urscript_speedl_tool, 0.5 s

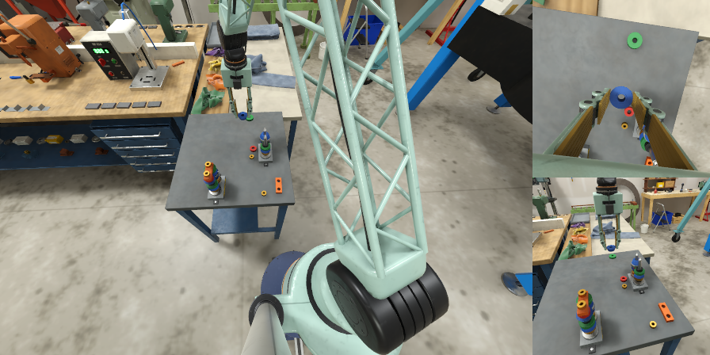R -123 611 756, -1 100 3, 100 1 5, 50. Camera 793, 0 86 51, 100 0 0

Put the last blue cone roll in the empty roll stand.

speedl(in_tool([-0.168, 0.116, -0.090, 0.00, 0.00, 0.00]), a=5)
rq_move(189)
